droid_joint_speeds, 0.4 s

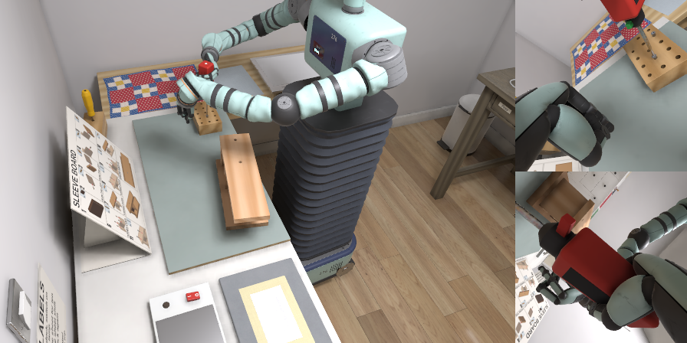R joints 6 55 -15 113 -58 41 9, 444 -201 1102, 89 44 -9, -44 90 6, 5, tips 12 31 101, 17 54 102, 3 44 96. L joints 72 9 -53 51 98 -77 -11, 527 -91 1019, -2 9 -100, -19 98 9, 0, tips 18 -37 68, 15 -40 105, 5 -37 62. Torso joints 370. Base. Camera 809 977 1867, -33 -63 -70, -90 42 5

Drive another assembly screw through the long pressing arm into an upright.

[0.00, 0.00, 0.00, 0.01, 0.00, 0.00, 0.00, 1.00, 0.000, 0.000, 0.000, 0.000, 0.000, 0.000, 0.000, 0.000, 0.000, 0.00, 0.01, 0.00, 0.02, 0.00, 0.00, 0.01, 1.00, 0.000, 0.000, 0.000, 0.000, 0.000, 0.000, 0.000, 0.000, 0.000, 0.000, 0.000, 0.000, 0.000]
